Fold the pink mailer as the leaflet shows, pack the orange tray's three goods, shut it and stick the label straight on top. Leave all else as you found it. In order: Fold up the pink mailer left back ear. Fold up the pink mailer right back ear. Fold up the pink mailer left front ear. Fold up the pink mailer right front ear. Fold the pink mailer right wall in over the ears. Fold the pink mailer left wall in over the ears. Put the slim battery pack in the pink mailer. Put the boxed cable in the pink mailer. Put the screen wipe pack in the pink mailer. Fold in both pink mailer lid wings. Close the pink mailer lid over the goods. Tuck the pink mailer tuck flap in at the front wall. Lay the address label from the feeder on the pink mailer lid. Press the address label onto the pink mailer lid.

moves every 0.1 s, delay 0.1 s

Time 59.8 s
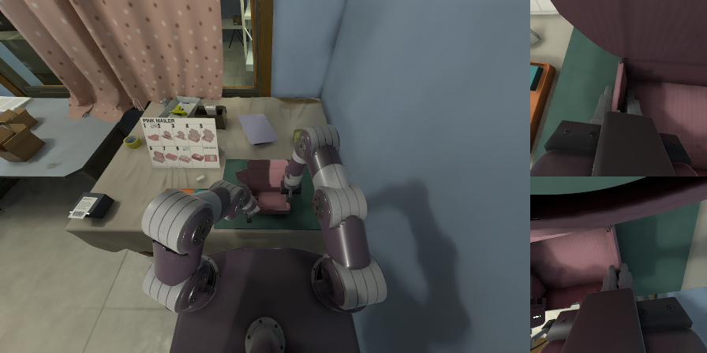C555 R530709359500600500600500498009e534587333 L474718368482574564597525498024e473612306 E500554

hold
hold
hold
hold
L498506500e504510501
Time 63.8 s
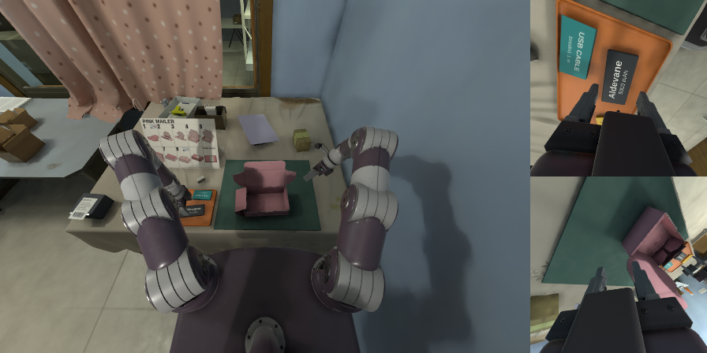C555 R553687377448586504436464432048e569587329 L403708347500600500511500401070e415586325 E500554

R508499515494526504500
R504499507497514502500
hold
R500499499
hold
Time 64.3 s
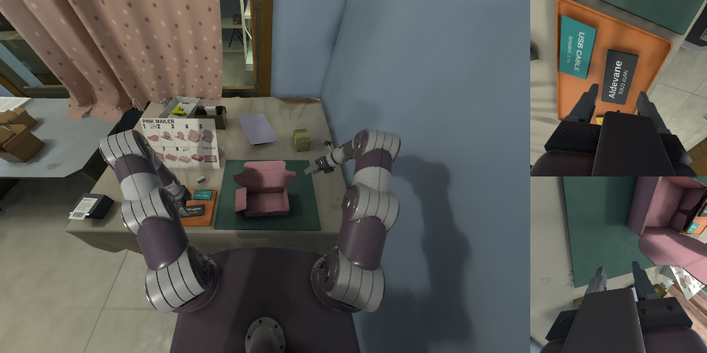C555 R556687383447584515419456462048e571589329 L403708347500600500511500401070e415586325 E500554

R499499496501495499491 L503498500499498499491
R495499489504483498500 L510495501497492497500
R492499482507473497495 L516493501495487495491
R491500480509470496500 L518492502495484494500
R491500479509469496500 L518493502495484493491
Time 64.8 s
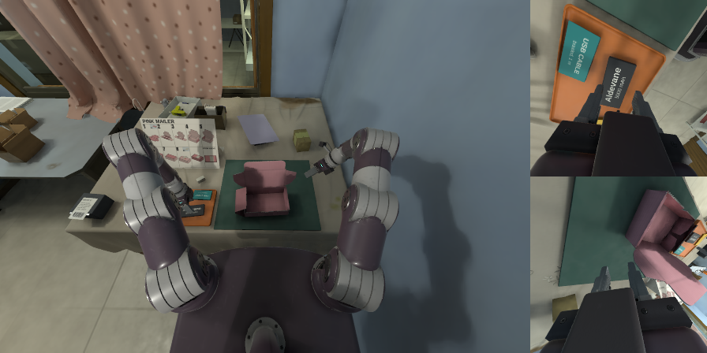C555 R553687377448585505435464433034e569587328 L409706348507600495527493404054e418585326 E500554

R492499480508469497500 L518493502495485493500
R493499480507470497500 L518493502495485493500
R493499481508470496500 L518493503495484493500
R493500482508470496500 L517494503495484493500
R493500482508469496500 L517494502495485493500
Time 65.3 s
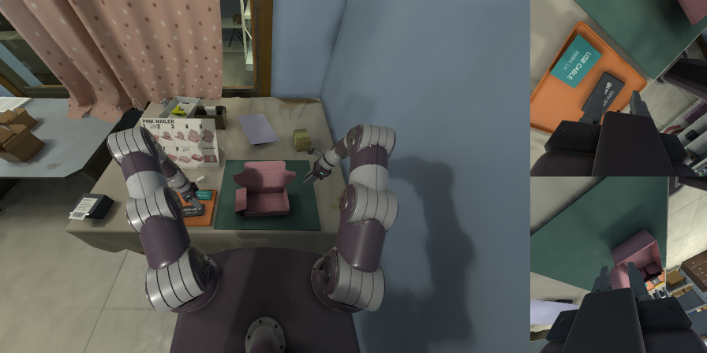C555 R550687368455589492477479405034e565584328 L418703350520597490550481416045e419584327 E500554

R493500483508469496500 L517494502495485493503
R492501484508470496500 L517494502495485493500
R492502486508470497500 L517495502495485493500
R492503488508470497500 L518497503495485493496
R491504490508470496500 L518498503495484493500
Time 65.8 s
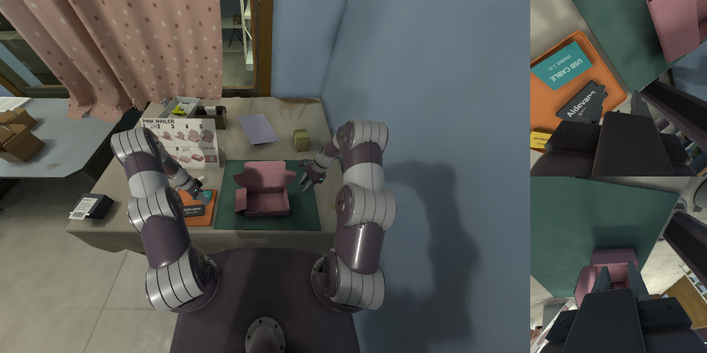C555 R545688360469594484533495406034e558580327 L427700351535593488569466436046e420585328 E500554

R489506492508470496500 L518499502495484494500
R488507494508470496500 L518500502495485494500
R487508495508470496500 L519501502495485493500
R487507498508470496500 L518501503495484493500
R487507499508470496500 L517501503495484493500
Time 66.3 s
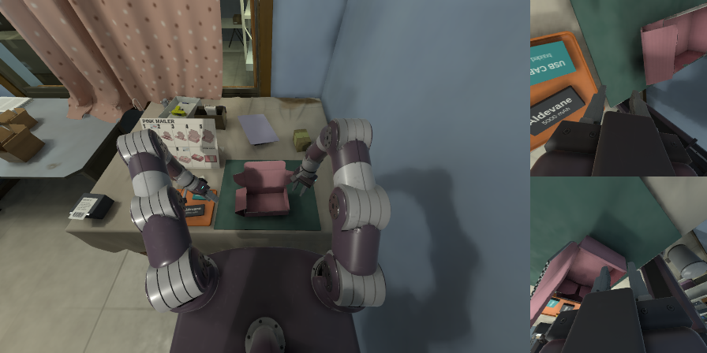C555 R538693357487598486583503444034e546578326 L438701353550586491580450466044e421589330 E500554

R487508500508470496500 L516501502496485493500
R490508500509470497500 L513501501496485493500
R491509500509471497500 L512501501495484493500
R489512502507475497500 L511501501495485494500
R489520502505481497500 L513503501496487495500
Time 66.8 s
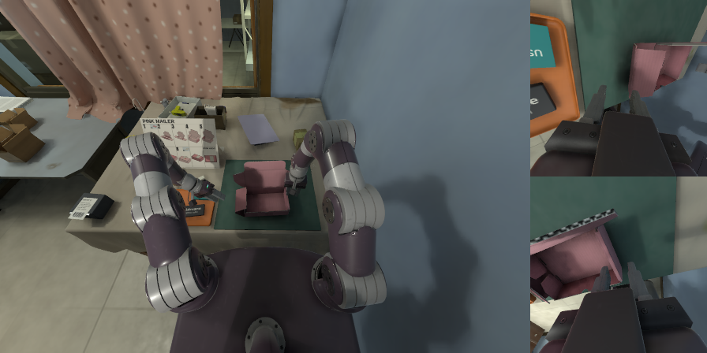C555 R532698358499600497600501496034e537580326 L446702355561579500579439495044e420592330 E500554

R491531502503490499500 L519508502497491496500
R494532502 L522512502499496498500
R498518501 L519512502
R501504500501501500491 L513509501
L506504499
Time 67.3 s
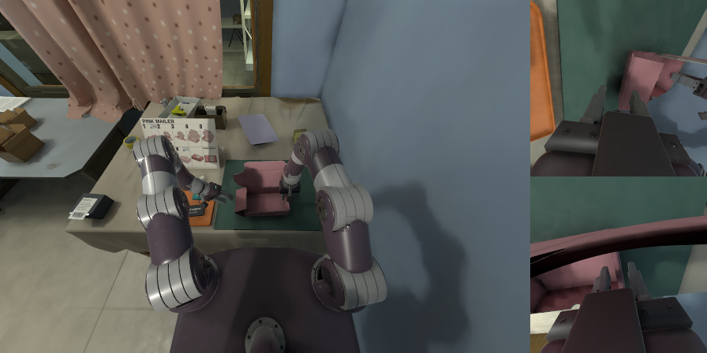C555 R528710359500600500600500505034e534589329 L454707355564577502577436503044e424597333 E500554

R500499498500500500491
L500499499
R501499500500500500492
hold
R501499499500500500496
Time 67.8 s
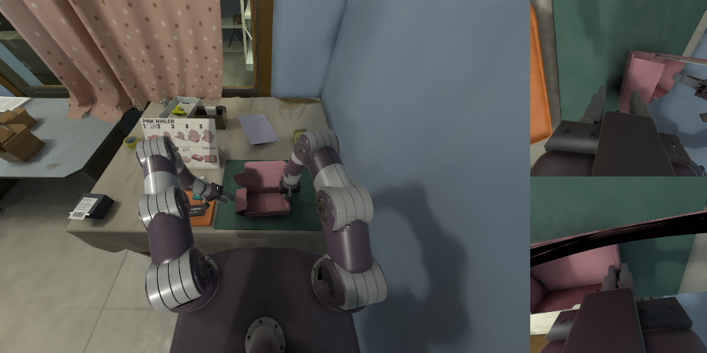C555 R529710359500600500600500505010e534589330 L455708356564577503577436503044e425598334 E500554

hold
R500499499501500500496
hold
R500500499
R500503499
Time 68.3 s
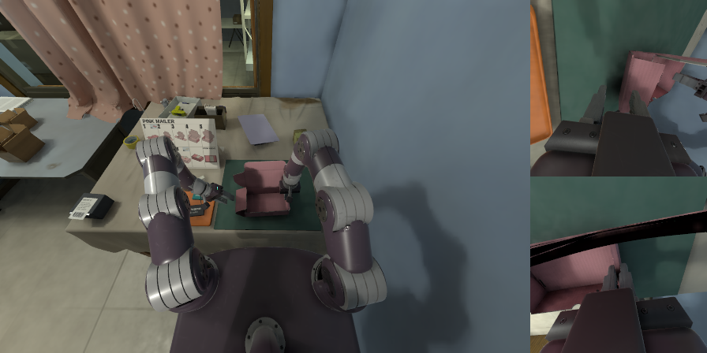C555 R529710359500600500600500505009e533589330 L455708356564577503577436503044e425598334 E500554

R500504499
R500504499
R500504499500500501500
hold
hold
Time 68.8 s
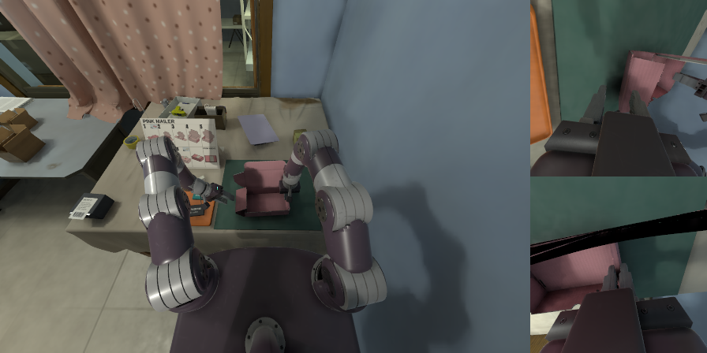C555 R528710360500600500600500505009e533589330 L455708356564577503577436503044e425598334 E500554

L508502498500499500500
L515504497
L519500499
L521496501500500501496
L523497501500500504500
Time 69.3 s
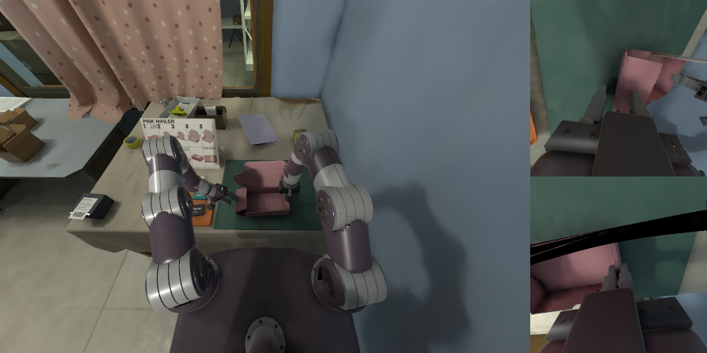C555 R528710360500600500600500505009e534589330 L463709356564577503577436504040e430597336 E500554

L523499500500500507496
L518499499499500510500
L513501499499500511496
L511503499499500510500
L511503499499500511497
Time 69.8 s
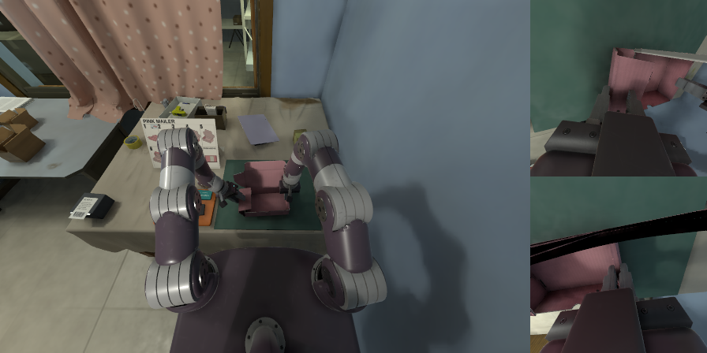C555 R529710360500600500600500505009e534590331 L470708356550586503586450504032e441591337 E500554

L508498501500500511500
L507497501500500510500
L506497501499500510500
L505497501499500511500
L503500500499500514500
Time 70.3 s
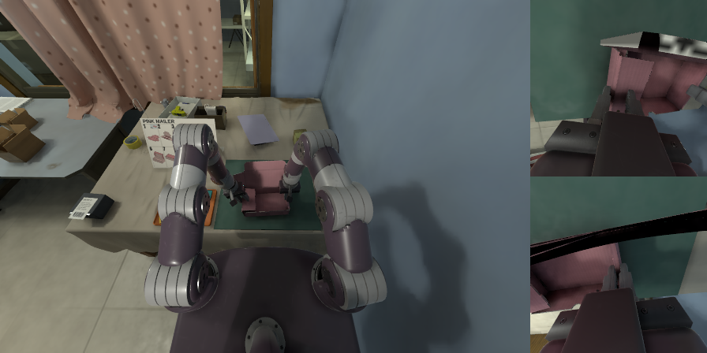C555 R528710360500600500600500505009e534589330 L474708356530595502595470505029e455586335 E500554

L500503500499500516504
L499504501500500516500
L499504501502500514500
L500504501503500513500
L500503502503500512500
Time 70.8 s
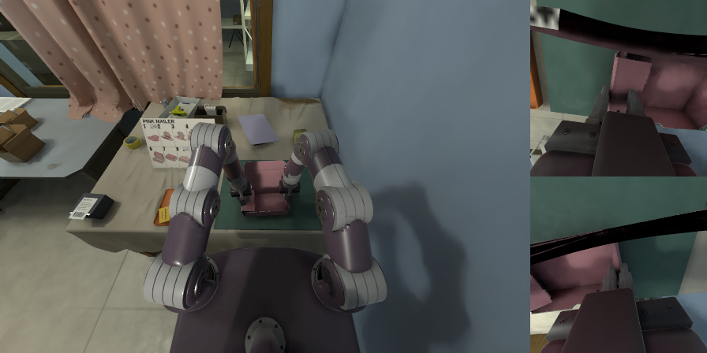C555 R528710360500600500600500505009e533589330 L474709357506600503600494505033e465586334 E500554

L500504503503500511500
L499505504503500510505
L498506504503500510504
L498505504507500510500
L499505504510501509500
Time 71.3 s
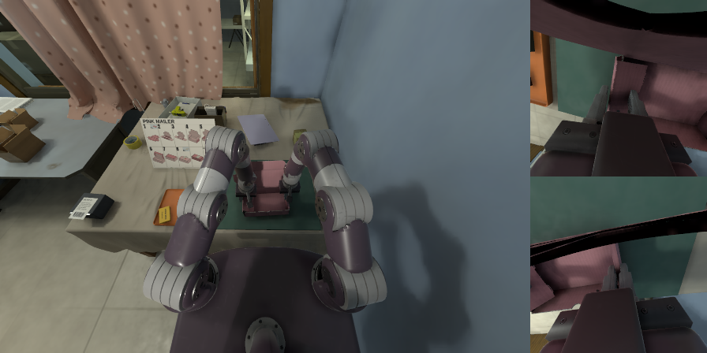C555 R528710360500600500600500505009e533589331 L474711358487599509599513505038e474588332 E500554

L499505505513502508500
L497506507515503507500
L496507507517504505496
L496506506518504504500
L497505506517504503496
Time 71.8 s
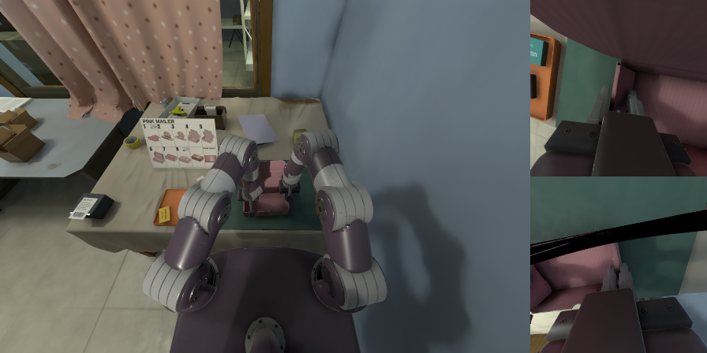C555 R528710360500600500600500505009e533589330 L473715362477590536597523504034e481593330 E500554

L496504505516504503500
L495503505516504503496
L495502505516504504500
L496501504512503504496
L497501501506501502500
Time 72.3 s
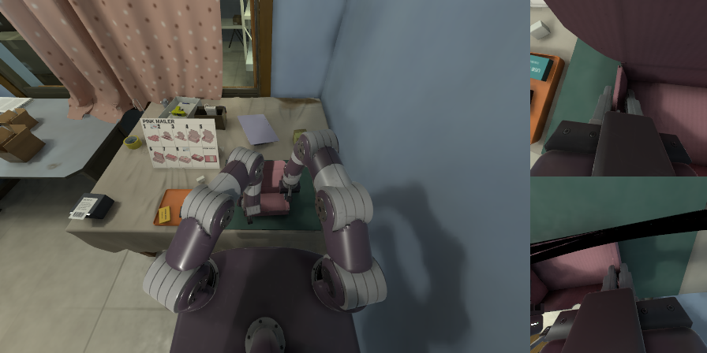C555 R528710360500600500600500505009e533589330 L472717364476575562596527504024e485603328 E500554

L497501500502500501496
L497501500
hold
hold
L498501500500499501496
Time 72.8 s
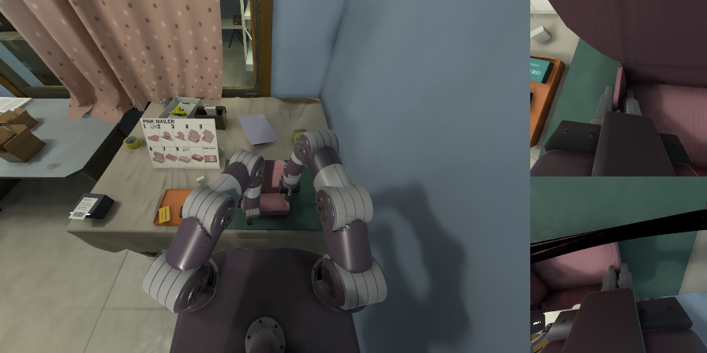C555 R528710360500600500600500505009e533589331 L472717365477573564596527504023e486605328 E500554

hold
L498502500500499502514
L498504500500499502508
L499506500
L499506500
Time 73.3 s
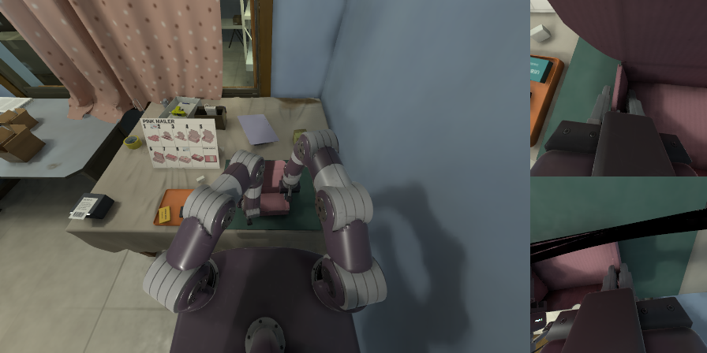C555 R528710360500600500600500505009e533589331 L472718365476573564596527504030e486606328 E500554

L499505500
hold
L498503500
L498503500501500501497
L498502500501500501506
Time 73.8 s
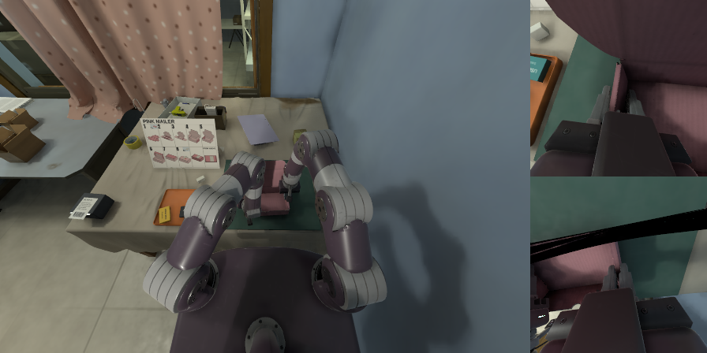C555 R528710360500600500600500505009e533590331 L472719365476573564596528505030e486608328 E500554

L499502500501500500506
L499502500501501500506
L499502500501501500506
R500504499 L500503500502501501506
L500503500502500501506
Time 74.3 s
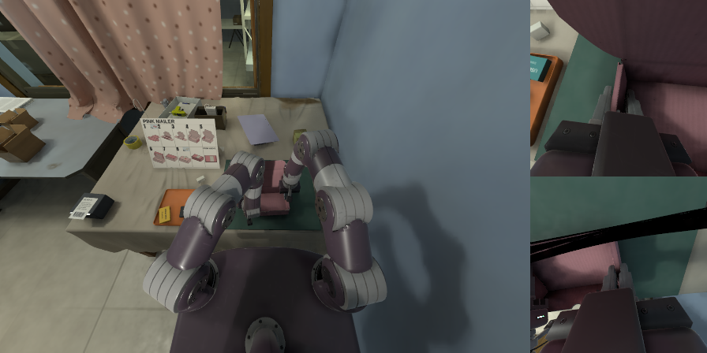C555 R528710360500600500600500505009e533590331 L472719365476573564596527504026e486608329 E500554

L500504500
R500504499500500500500 L500506501
L500508501501500501506
L500510500
L500511501
hold
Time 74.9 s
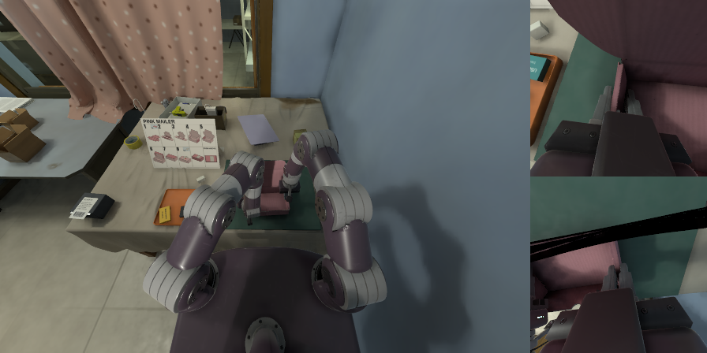C555 R528710361500600500600500505009e533590331 L472720365476574563596527505027e486608329 E500554

hold
hold
L500509501503501501515
hold
L500508501503500501491
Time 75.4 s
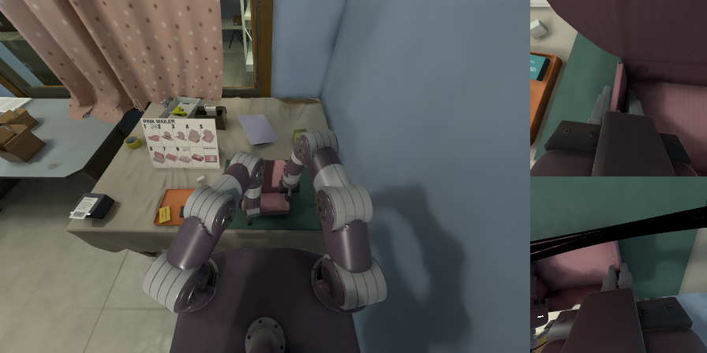C555 R528710361500600500600500505009e533590331 L472720365476574563596527504039e486608329 E500554

hold
L500508501
hold
hold
hold
L497500500502500502503
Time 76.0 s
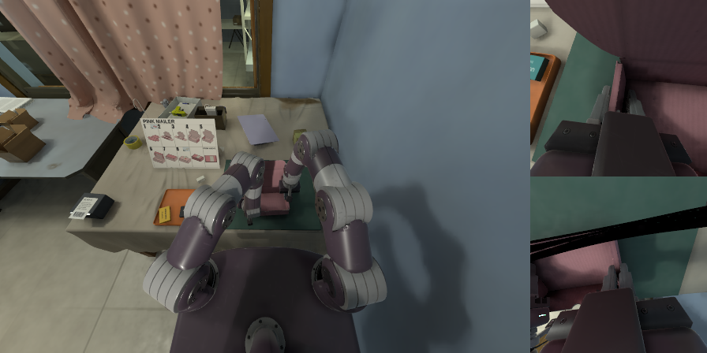C555 R528710360500600500600500505009e533590331 L472720365477574563596527504031e486608329 E500554

L496493500502500502511
L497488501
R501504499500500500521 L500484499
L503474491
L506463484500500500500e506464483
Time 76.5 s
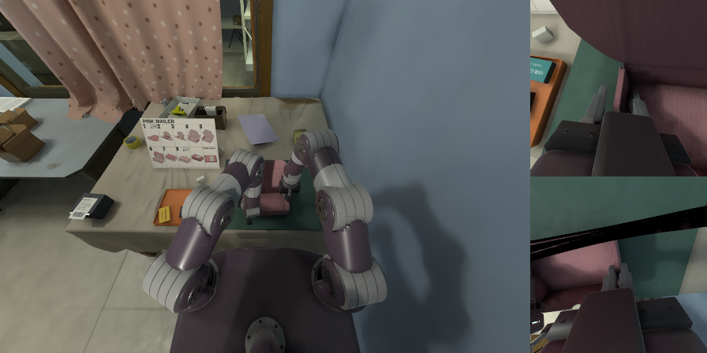C555 R528710360499600500600501504028e534590330 L471714364476573564596528505042e487601326 E500554

L506458481496499500500e500454478
R499498498 L504460482491497499500
R499493498 L501475486482494499500
R500486499500500500518 L499492490474492499500
R505479500499502500500 L500500494474493498500
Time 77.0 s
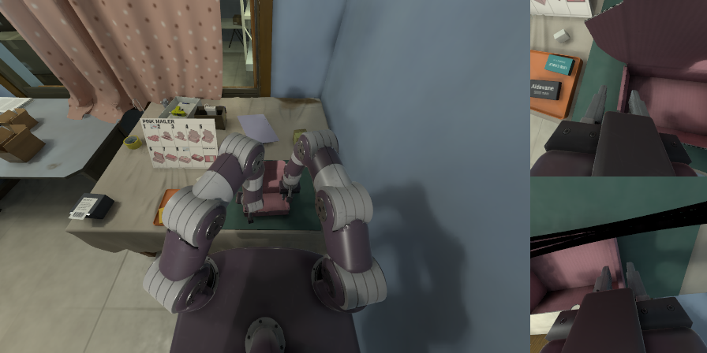C555 R528710360500600500600500505030e533589330 L473697356474581552596528505042e485581319 E500554

R510474500499503500500 L500500496478494497500
R513471498499504500500 L498500495480495497528
R511477498496513501500 L492500495482501497500
R508486498493525503500 L483500495484509497500
R508491499491530503500 L468500496488519497500
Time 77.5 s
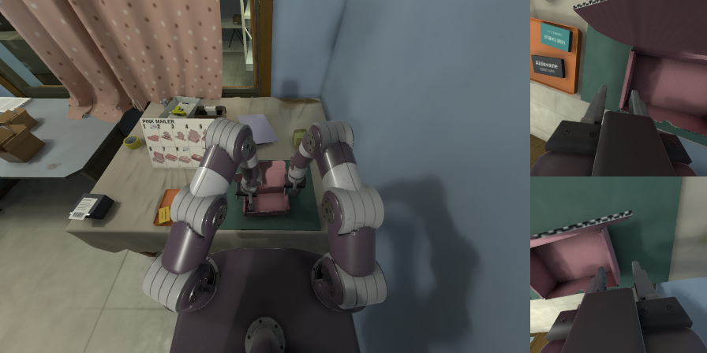C555 R533696359498600496599502488048e539579326 L470697353474596510597526498042e475576325 E500554

R509493498491531503500 L455500497492527497500
R510491498491532504500 L447501496495530496500
R512489498491532504500 L445503495496531496500
R514489499491531504500 L449506495496531497500
R514490502492530504500 L454509495495530497500
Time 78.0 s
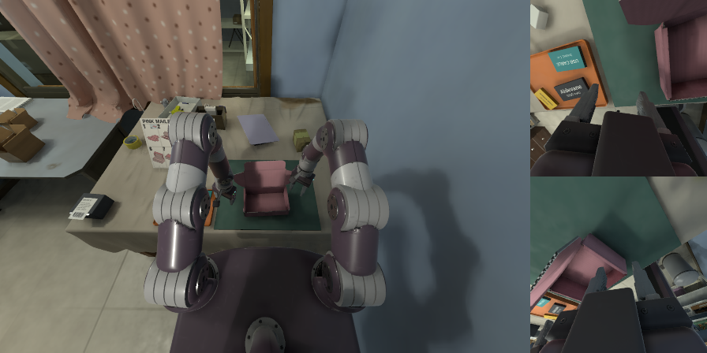C555 R539692358486598485579502438048e546579327 L448698352484598508586517452070e456574328 E500554

R511492503493526503500 L462509495496526498500
R508495503494519502500 L470507497498520499500
R506497504495516502500 L474506497498516499500
R505497504496516502500 L475506496497515499500
R505497505496517502500 L472506496497517498500e474509498
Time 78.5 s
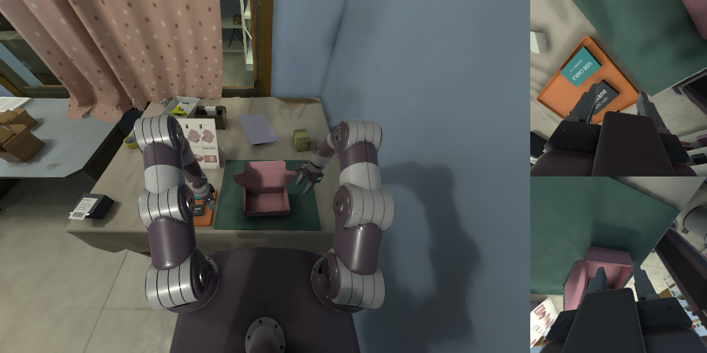C555 R544689360472594482541495409048e555580328 L427703349492600506555509417070e434578330 E500554

R504498505495519502500 L469507497497519498500
R504498507494520502500 L466506495496523497500
R505496511494524503500 L461505497497525497500
R504499513492528504500 L461509496497524497500
R505499516492531504500 L473506496498517498500
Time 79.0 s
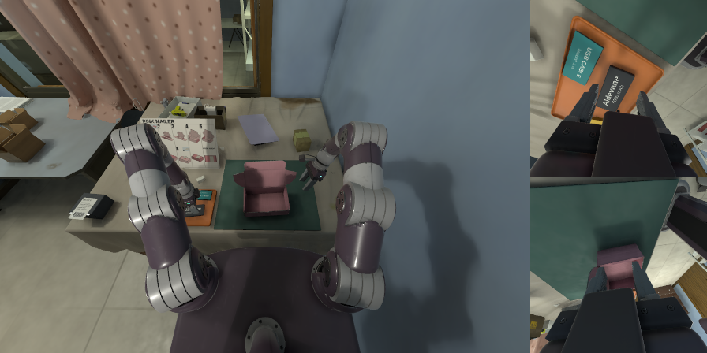C555 R547687364462591485507487401048e560582328 L411707348498600502525503403070e421583327 E500554

R506500517492531503500 L490501497
R507499518492531504500 L499499499500502501500
R507499518492531504500
R508499519492531504500
R507499520492531503500
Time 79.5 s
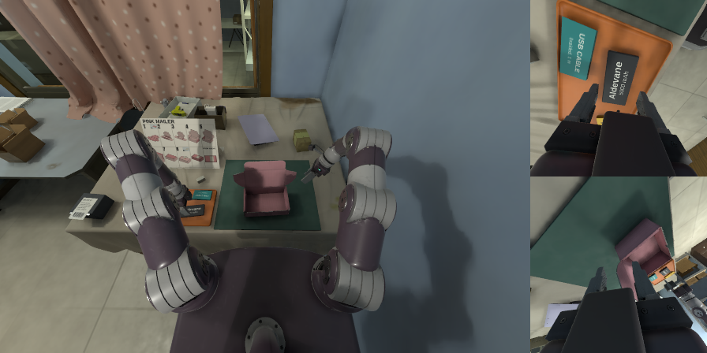C555 R550687375449586498449468420048e567589330 L404709348500600500510500401070e415586326 E500554

R507499519492532503500
R507499518492531503500
R505499512495521503500
hold
R501499499500501500500
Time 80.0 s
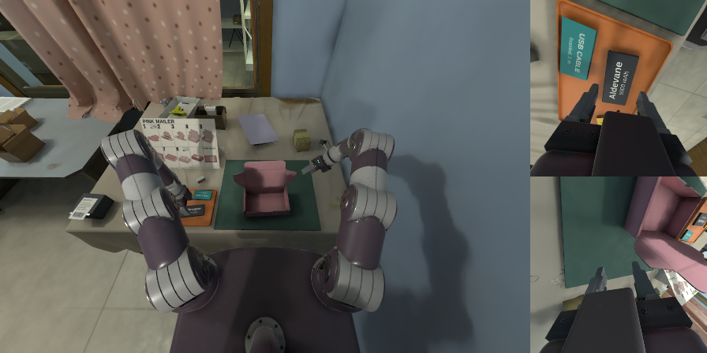C555 R553687384447584512421455458048e569590330 L404709348500600500510500401070e416586325 E500554

hold
R500499499
L500500499500500500505
L499513499
L498529499
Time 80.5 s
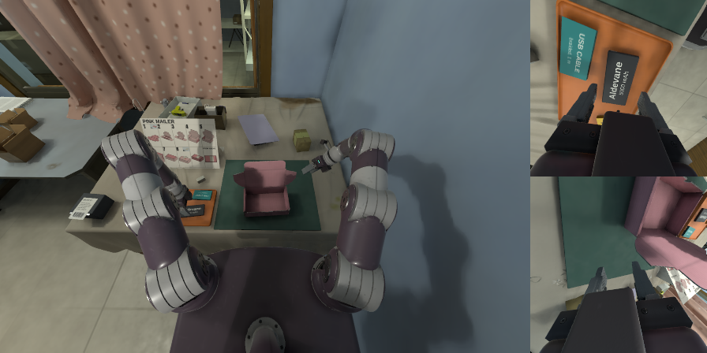C555 R553687384447584512421456458048e569590330 L404709348500600500510500401075e416586326 E500554

L499532500
L500524500
L500513499
hold
hold
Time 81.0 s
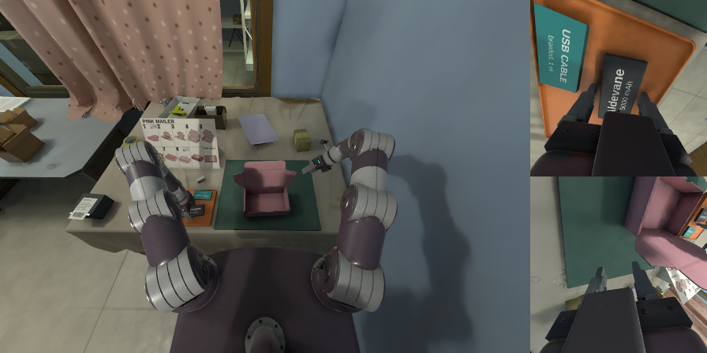C555 R553687384447584512421456458048e569590329 L403722348500600500510500401075e414598329 E500554

hold
L500499500500500500475
hold
hold
hold
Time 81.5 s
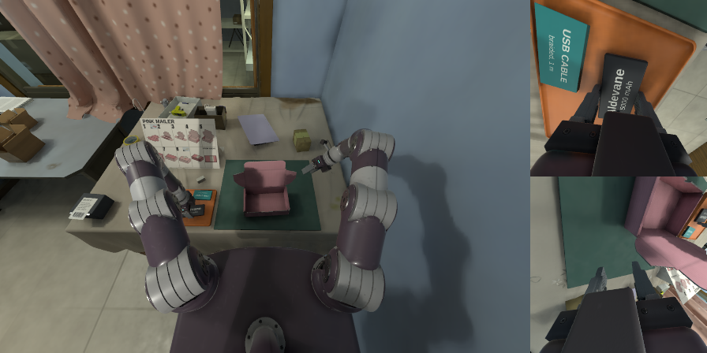C555 R553687384447584512421456458048e569590330 L403722348500600500510500401061e414598329 E500554

hold
L501494499
L501488499
L500473499
L500459498
L501467498
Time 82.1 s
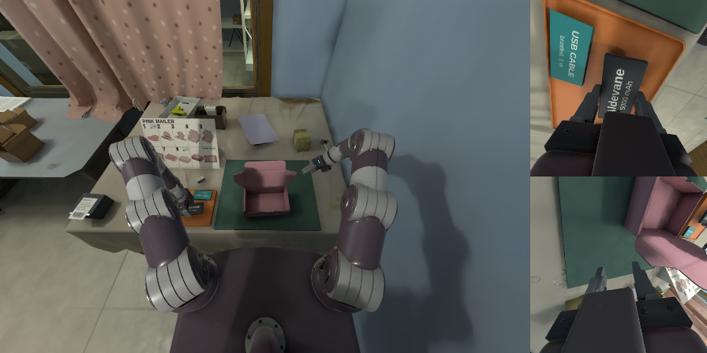C555 R553687384447584512421456458048e569590329 L403711348500600501510501401061e415588326 E500554

L501486499
hold
hold
hold
hold
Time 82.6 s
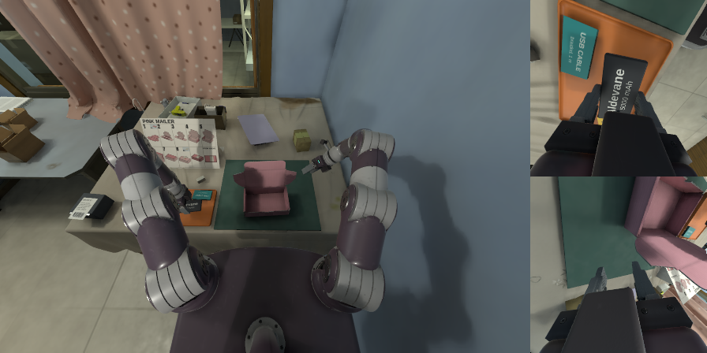C555 R553687384447584512421456458048e569590329 L404708348500600500510500401061e416585325 E500554

L500498498
hold
hold
L527491497500501500500
L553482495
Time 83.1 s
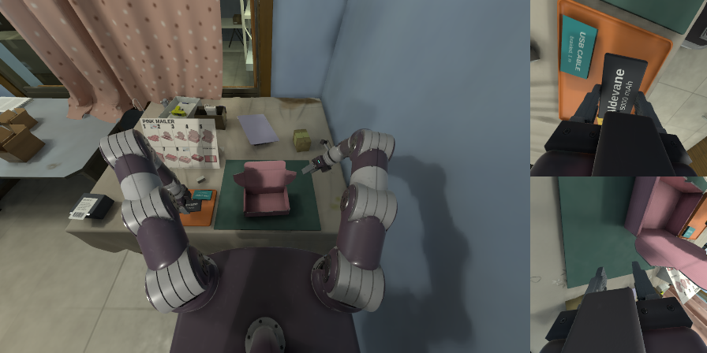C555 R554687384447584512421456458048e570590329 L408707347500600500510500400061e419583326 E500554

L562480496500501500500
L563484498
L563489501500501499500
L564492505500502499500
L564496507
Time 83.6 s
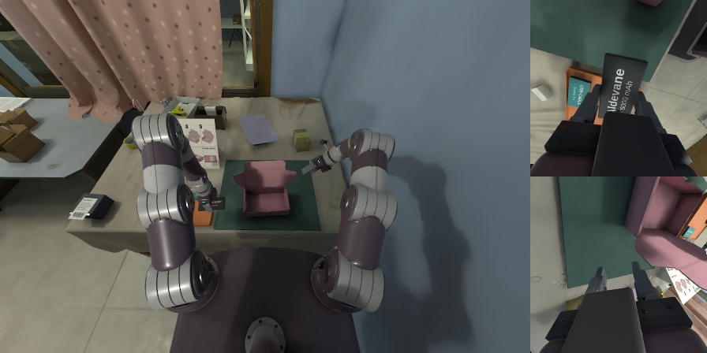C555 R553687384447584512421456458048e569590330 L438700347499600501508501400061e438575328 E500554

L563499509
L563500510500501499500
L562499511
L562498512500501499500
L562499512500501499500
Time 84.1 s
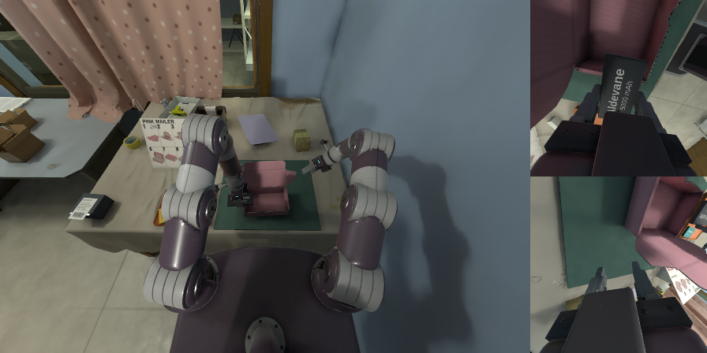C555 R553687384447584512421456458048e569590329 L475699353499600500506500400061e469577328 E500554

L560505511500501499500
L556514509
L541532506501501498500
L523546504
L508546502
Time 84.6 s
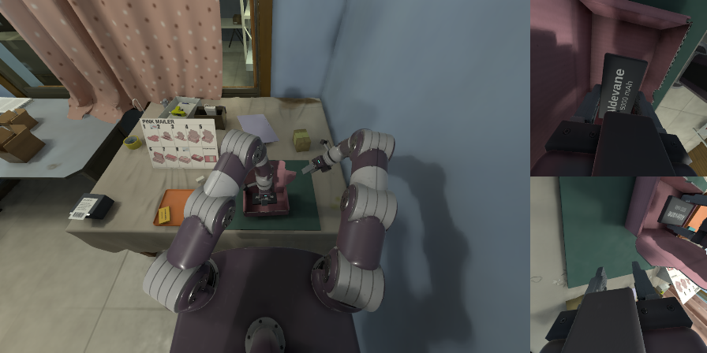C555 R553687384447584512421456458048e568590330 L499710357499600500505500400061e484588327 E500554

L501535500
L499518499
L499505499
hold
hold
